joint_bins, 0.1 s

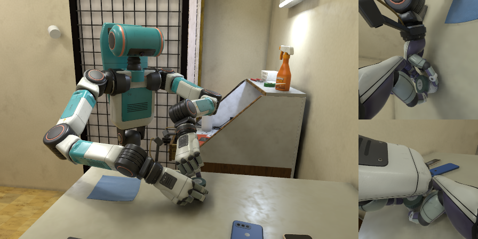R joints 54 40 -47 76 -88 43 -155, 667 -131 22, -4 79 -62, 100 5 0, 41, tips 15 16 122, 24 72 123, 6 72 123, -8 28 64, -17 31 56. L joints 82 4 -79 72 44 -62 6, 658 -133 55, 40 26 -88, -54 84 0, 23, tips 14 -16 122, 15 -76 123, 7 -32 70, -8 -29 64, -17 -31 57. Torso joints 380. Camera 1151 -596 426, -75 60 -27, 62 78 2

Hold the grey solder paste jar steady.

128 128 128 128 128 128 128 72 128 128 128 128 128 128 128 128 128 128 128 128 128 128 128 128 130 128 129 131 131 122 22 128 128 128 128 128 128 128 128 128 128 128 128 128 128 128 128
